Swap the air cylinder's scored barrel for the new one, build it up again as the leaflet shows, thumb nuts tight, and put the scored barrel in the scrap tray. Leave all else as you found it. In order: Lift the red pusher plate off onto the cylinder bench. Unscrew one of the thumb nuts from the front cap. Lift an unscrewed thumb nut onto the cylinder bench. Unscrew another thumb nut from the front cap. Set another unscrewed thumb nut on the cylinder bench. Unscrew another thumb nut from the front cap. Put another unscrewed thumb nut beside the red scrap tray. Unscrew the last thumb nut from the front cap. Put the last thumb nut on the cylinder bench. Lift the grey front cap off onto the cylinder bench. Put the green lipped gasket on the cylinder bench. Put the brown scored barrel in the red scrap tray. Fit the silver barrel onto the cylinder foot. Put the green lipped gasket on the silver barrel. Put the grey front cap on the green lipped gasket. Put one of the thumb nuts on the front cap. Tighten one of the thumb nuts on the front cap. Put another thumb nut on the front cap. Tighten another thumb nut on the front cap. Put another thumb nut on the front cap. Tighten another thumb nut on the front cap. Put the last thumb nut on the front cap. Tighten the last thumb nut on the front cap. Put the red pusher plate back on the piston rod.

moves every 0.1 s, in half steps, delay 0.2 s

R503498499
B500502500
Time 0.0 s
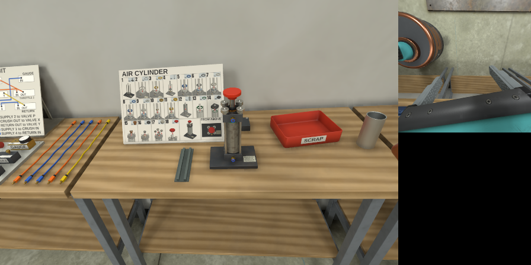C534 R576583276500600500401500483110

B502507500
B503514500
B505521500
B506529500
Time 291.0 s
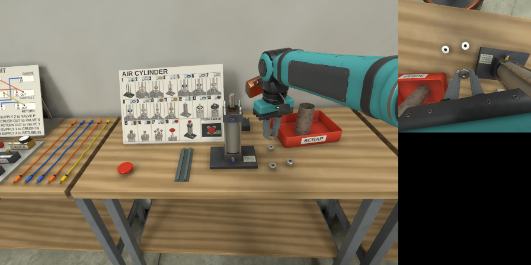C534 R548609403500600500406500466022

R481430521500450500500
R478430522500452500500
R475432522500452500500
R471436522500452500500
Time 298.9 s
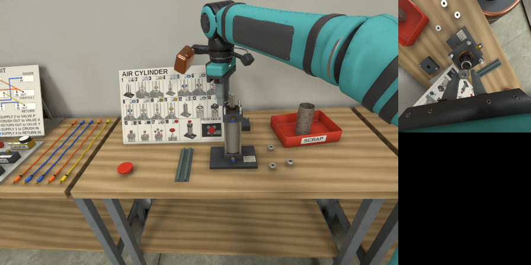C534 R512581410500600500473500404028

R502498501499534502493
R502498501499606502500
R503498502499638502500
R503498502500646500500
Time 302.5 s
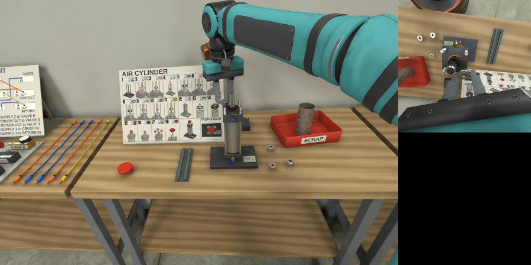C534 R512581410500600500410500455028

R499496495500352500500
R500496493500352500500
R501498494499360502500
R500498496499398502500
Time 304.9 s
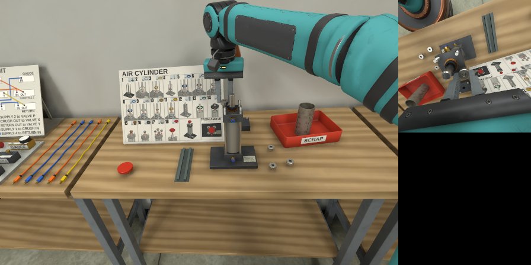C534 R513581411500600500400500504032

R498498496500350500500
R499498495500350500500
R499498495500350500500
R499498495500352500500
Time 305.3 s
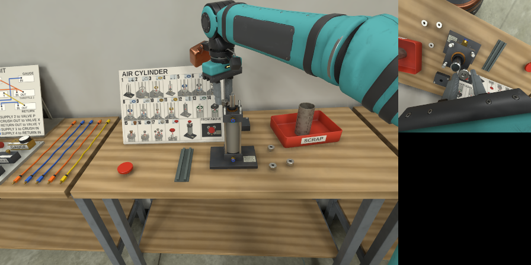C534 R512581410500600500429500430028

R500498493500352500500
R501498494499402502497
R502498497499490502500
R503498502499574502490
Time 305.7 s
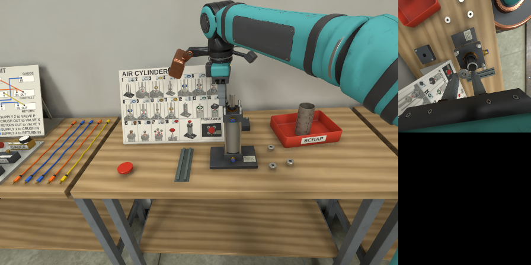C534 R511581410500600501499501400028

R503498502498624499500
R503498502498644499500
R504498500500650500500
R504498500500650500494
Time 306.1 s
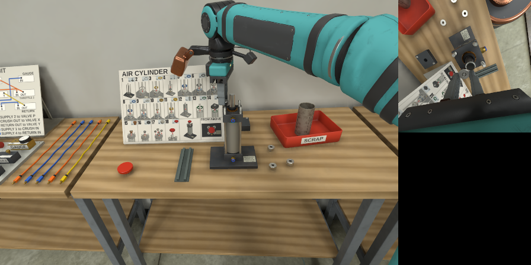C534 R512582410500600500452500412023

R505498499500650500500
R505498499500650500500
R507496497500652500500
R505496496500602500490
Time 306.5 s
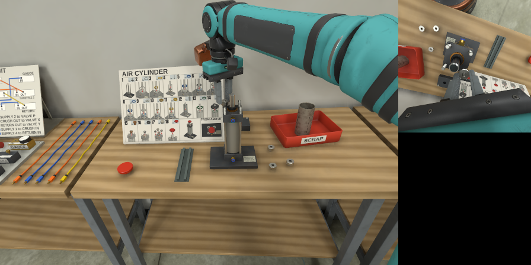C534 R512582411500600500403500477022

R500496496500512500500
R498496496500428500510
R496496495500378500506
R496496495500358500500
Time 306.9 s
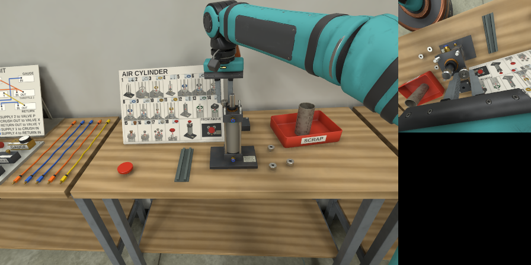C534 R513582411500600500400500503026

R498498496500352500500
R498498496500350500500
R499498495500350500500
R499498495500352500500
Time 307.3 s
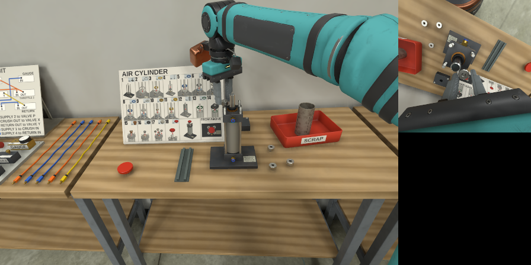C534 R512581410500600500429500430028

R500498493500352500500
R500498496500402500497
R502498497499488502500
R502498501499574502493
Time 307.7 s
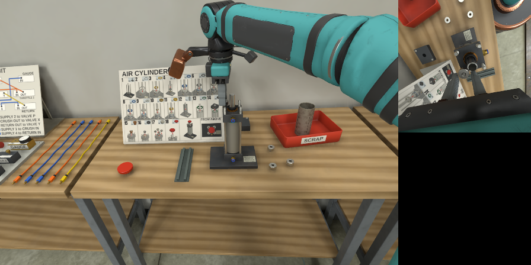C534 R511581410501600500499500400025

R503498502499624502500
R503498502500644500500
R504498500500648500500
R504498500500650500494
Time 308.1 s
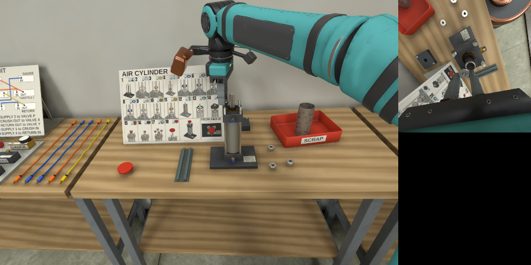C534 R512581410500600500452500412023

R505498499500650500500
R507498497500650500500
R507498497498650499500
R505498496498602499490
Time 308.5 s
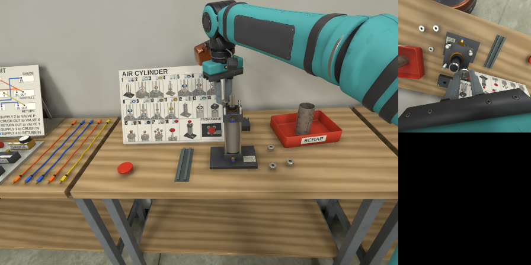C534 R512581411500600500403500477022

R500498496498512499500
R498498496500428500510
R496498495500378500506
R496498495500358500500
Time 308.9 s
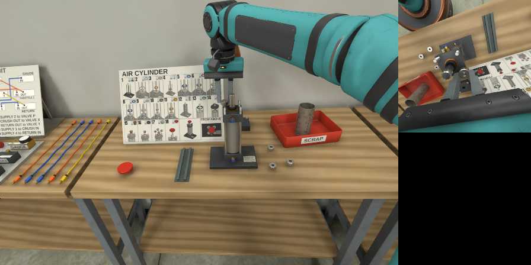C534 R513581411500600500400500503029

R498498496500352500500
R498498496500350500500
R499498495500350500500
R500496493500350500500
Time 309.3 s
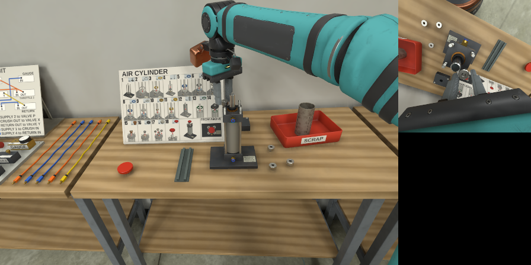C534 R512582410500600500429500430028

R500496493500352500500
R501498494500402500497
R501498498500490500500
R502498501499574502493
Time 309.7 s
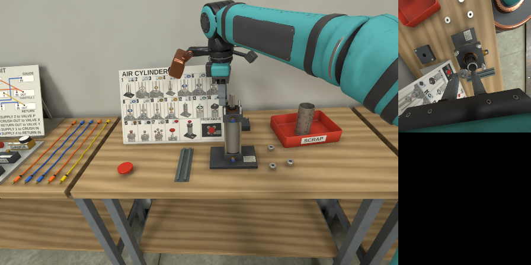C534 R512581410500600500499501400025

R503498502499624502500
R503498502499644502500
R504498500500648500500
R504498500500650500494
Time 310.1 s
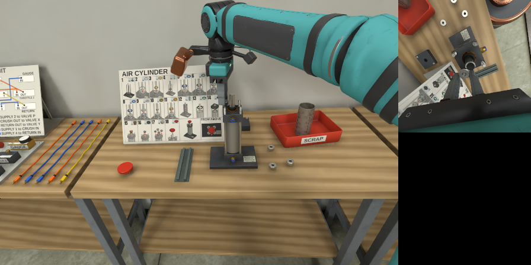C534 R512581410500600500452500412023

R505498499500650500500
R505498499500650500500
R507498497498650499500
R505498496498602499490
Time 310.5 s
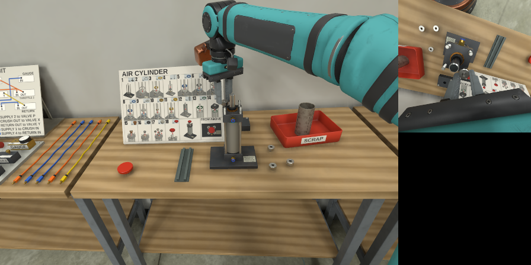C534 R512582411500600500403500477022

R500498496498512499500
R498498496500428500510
R496498495500378500506
R496498495500358500500
